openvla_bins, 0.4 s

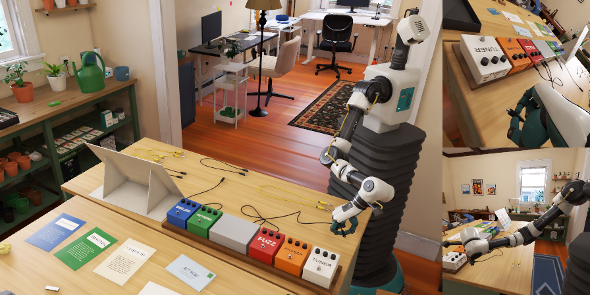R 460 331 1434, 8 88 47, -100 6 6, 1, tips 19 35 106, 19 56 108, 6 45 63, -10 43 56, -22 41 51. Base. Camera 1051, 0 -88 -48

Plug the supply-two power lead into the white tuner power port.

116 139 127 124 169 127 1 128 128 128 128 128 128 128 128 128 128 128 128 128 128 128 128 128 128
